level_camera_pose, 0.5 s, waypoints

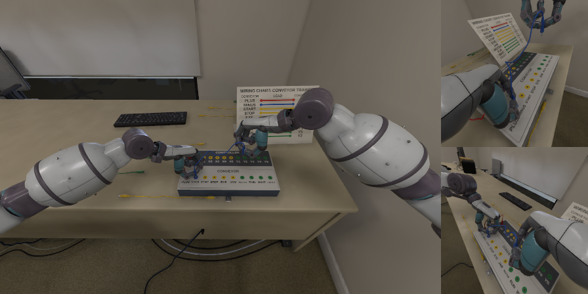R 80 414 390, -31 93 -20, -56 0 83, 0, tips 24 43 133, 28 69 136, 9 56 79. L -103 548 392, 31 92 -23, -66 3 -75, 0, tips 23 -44 133, 27 -69 136, 9 -56 79. Base. Head 0 45. Camera 627, 0 71 71, 100 0 0
R520604347469593480444500583000t500500500i500500500m500500500 L474637348531592477434503425000t500500500i500500500m500500500 B500500500 E500500

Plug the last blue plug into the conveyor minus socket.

Rt502509496i502491495m500499500 L474640348t503483491i504518489
